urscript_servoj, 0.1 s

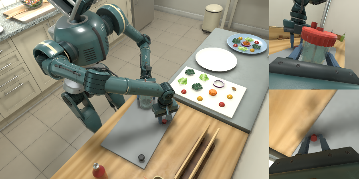R joints 100 6 -127 68 -65 61 91, 536 -46 891, 0 0 -100, -63 -78 0, 34. L joints 15 42 -54 117 -48 1 -97, 404 -1 947, 53 -85 0, -85 -53 0, 71. Torso joints 422. Base. Camera 791 -590 1715, -43 56 -71, 83 55 -7
servoj([1.7375, 0.1098, -2.2229, 1.1946, -1.1406, 1.0637, 1.5943]) # right
rq_move(177) # right
servoj([0.2570, 0.7255, -0.9499, 2.0439, -0.8377, 0.0094, -1.6898]) # left
rq_move(91) # left
set_torso([0.422])
set_base([0.000, 0.000, 0.0000])

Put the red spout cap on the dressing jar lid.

servoj([1.7293, 0.1091, -2.2271, 1.1951, -1.1464, 1.0548, 1.5972]) # right
servoj([0.2524, 0.7239, -0.9455, 2.0436, -0.8397, 0.0126, -1.6921]) # left
rq_move(128) # left
